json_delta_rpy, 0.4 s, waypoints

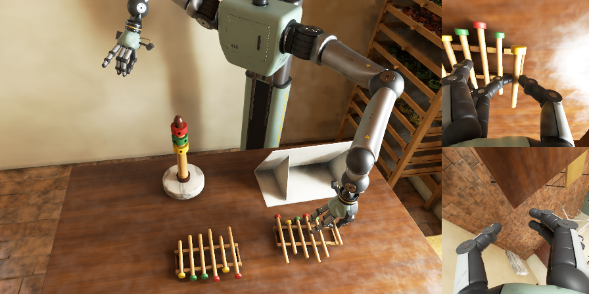R 537 -293 404, 50 0 -87, 82 32 47, 48, tips 0 -34 145, 23 32 146, 0 31 147, -23 102 129. L 459 607 79, 0 0 -100, -62 78 0, 6, tips 0 13 144, 23 -78 145, 0 -11 146, -23 -84 143. Base. Camera 1223 644 1036, -60 -42 -68, -59 81 2

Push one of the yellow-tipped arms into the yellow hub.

{"right": {"position": {"x": 0.2, "y": -0.2, "z": -0.1}, "thumb": {"thumb_x": 0.0, "thumb_y": 0.2, "thumb_z": 0.0}, "index": {"index_x": 0.0, "index_y": -0.2, "index_z": 0.7}, "middle": {"middle_x": 0.0, "middle_y": 0.4, "middle_z": 0.1}, "ring": {"ring_x": 0.0, "ring_y": 0.1, "ring_z": -0.1}}, "left": {"position": {"x": 83.6, "y": -83.9, "z": 27.1}, "rotation": {"roll": -0.3, "pitch": 0.1, "yaw": -25.2}, "grip": 0.00, "thumb": {"thumb_x": 0.0, "thumb_y": -9.1, "thumb_z": -4.0}, "index": {"index_x": 0.0, "index_y": -0.1, "index_z": -0.1}, "middle": {"middle_x": 0.0, "middle_y": 14.7, "middle_z": -6.9}, "ring": {"ring_x": 0.0, "ring_y": -4.1, "ring_z": -2.4}}, "base": {"forward": 0.0, "left": -0.1, "turn_left": 0.0}}
